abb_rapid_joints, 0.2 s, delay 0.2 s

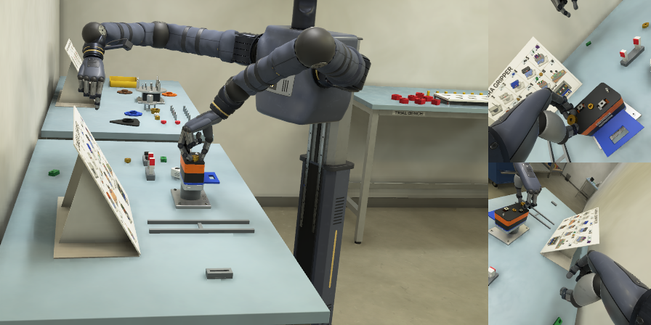R joints 95 59 -93 84 117 -64 -44, 579 -289 1088, 0 0 -100, 45 89 0, 10, tips 16 29 125, 15 65 125, 7 44 74, -10 40 66, -21 39 60. L joints 109 31 -123 128 47 -51 82, 438 39 998, 2 3 -100, -83 56 0, 14, tips 16 -32 124, 24 -61 126, 6 -61 125, -10 -43 56, -22 -42 51. Torso joints 754. Base. Camera 1465 1551 1490, -60 -76 -27, -79 60 8
T_ROB_R: MoveAbsJ [95.1,59.4,-92.6,83.9,117.1,-63.8,-43.9], vmax, fine, tool0;
T_ROB_R: g_MoveTo 10.1;
T_ROB_R: Set_thumb [15.6,29.3,124.6];
T_ROB_R: Set_index [15.3,64.8,125.4];
T_ROB_R: Set_middle [6.7,43.9,73.7];
T_ROB_R: Set_ring [-9.8,40.3,66.0];
T_ROB_R: Set_little [-21.1,38.7,59.9];
T_ROB_L: MoveAbsJ [108.9,30.6,-122.9,128.0,46.6,-51.1,82.4], vmax, fine, tool0;
T_ROB_L: g_MoveTo 14.4;
T_ROB_L: Set_thumb [15.9,-31.7,124.3];
T_ROB_L: Set_index [23.7,-61.1,125.5];
T_ROB_L: Set_middle [5.7,-61.1,124.9];
T_ROB_L: Set_ring [-10.1,-43.2,55.8];
T_ROB_L: Set_little [-21.9,-41.9,50.8];
Set_torso [754.4];
Set_base [0.0,0.0,0.0];

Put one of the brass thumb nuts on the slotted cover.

T_ROB_R: MoveAbsJ [95.2,59.4,-92.6,83.9,117.1,-63.8,-43.8], vmax, fine, tool0;
T_ROB_R: g_MoveTo 10.5;
T_ROB_R: Set_thumb [15.7,29.1,124.7];
T_ROB_R: Set_index [15.2,64.0,124.6];
T_ROB_R: Set_middle [6.7,44.0,73.9];
T_ROB_R: Set_ring [-9.9,40.1,65.3];
T_ROB_R: Set_little [-20.8,38.6,59.9];
T_ROB_L: MoveAbsJ [121.2,26.9,-139.5,120.5,69.6,-14.5,37.9], vmax, fine, tool0;
T_ROB_L: g_MoveTo 0.4;
T_ROB_L: Set_thumb [14.8,-42.0,121.4];
T_ROB_L: Set_index [22.9,-56.7,124.3];
T_ROB_L: Set_middle [5.6,-54.9,122.5];
T_ROB_L: Set_ring [-10.1,-42.9,55.7];
T_ROB_L: Set_little [-21.3,-41.3,51.2];
